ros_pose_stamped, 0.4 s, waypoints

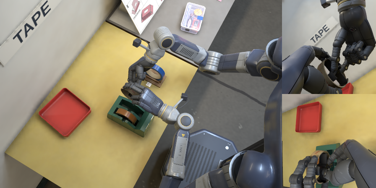R 525 7 992, -24 87 -44, 71 -16 -69, 2, tips 15 35 124, 15 60 125, 7 45 62, -10 43 55, -22 42 51. L 521 32 994, 82 -4 -57, -56 12 -82, 74, tips 17 -3 125, 24 -92 126, 6 -92 125, -10 -43 56, -22 -42 51. Base. Camera 357 449 2042, 11 -38 -92, -91 -41 5
right_pose: {position: {x: 0.5246, y: 0.0068, z: 0.9917}, orientation: {x: -0.752, y: -0.392, z: -0.113, w: 0.517}}
right_gripper: {position: 0.0023}
right_thumb: {thumb_x: 0.0154, thumb_y: 0.0355, thumb_z: 0.1237}
right_index: {index_x: 0.0155, index_y: 0.0605, index_z: 0.1253}
right_middle: {middle_x: 0.0066, middle_y: 0.0451, middle_z: 0.0625}
right_ring: {ring_x: -0.0100, ring_y: 0.0434, ring_z: 0.0554}
right_little: {little_x: -0.0220, little_y: 0.0422, little_z: 0.0505}
left_pose: {position: {x: 0.5207, y: 0.0316, z: 0.9943}, orientation: {x: -0.581, y: 0.670, z: -0.319, w: 0.335}}
left_gripper: {position: 0.0745}
left_thumb: {thumb_x: 0.0169, thumb_y: -0.0029, thumb_z: 0.1249}
left_index: {index_x: 0.0236, index_y: -0.0924, index_z: 0.1256}
left_middle: {middle_x: 0.0065, middle_y: -0.0924, middle_z: 0.1254}
left_ring: {ring_x: -0.0102, ring_y: -0.0426, ring_z: 0.0556}
left_little: {little_x: -0.0218, little_y: -0.0417, little_z: 0.0509}
base: {forward: 0.0000, left: 0.0000, turn_left: 0.000}

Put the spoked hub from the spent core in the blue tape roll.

right_pose: {position: {x: 0.5175, y: -0.0253, z: 0.9924}, orientation: {x: -0.752, y: -0.392, z: -0.112, w: 0.518}}
right_gripper: {position: 0.0000}
right_thumb: {thumb_x: 0.0170, thumb_y: 0.0527, thumb_z: 0.1174}
right_index: {index_x: 0.0193, index_y: 0.0413, index_z: 0.1177}
right_middle: {middle_x: 0.0066, middle_y: 0.0452, middle_z: 0.0624}
right_ring: {ring_x: -0.0101, ring_y: 0.0437, ring_z: 0.0553}
right_little: {little_x: -0.0216, little_y: 0.0422, little_z: 0.0504}
left_pose: {position: {x: 0.5215, y: 0.0331, z: 0.9936}, orientation: {x: -0.582, y: 0.669, z: -0.318, w: 0.336}}
left_gripper: {position: 0.0594}
left_thumb: {thumb_x: 0.0153, thumb_y: -0.0186, thumb_z: 0.1249}
left_index: {index_x: 0.0233, index_y: -0.0830, index_z: 0.1255}
left_middle: {middle_x: 0.0061, middle_y: -0.0850, middle_z: 0.1248}
left_ring: {ring_x: -0.0103, ring_y: -0.0429, ring_z: 0.0553}
left_little: {little_x: -0.0213, little_y: -0.0413, little_z: 0.0513}
base: {forward: 0.0001, left: 0.0000, turn_left: 0.000}
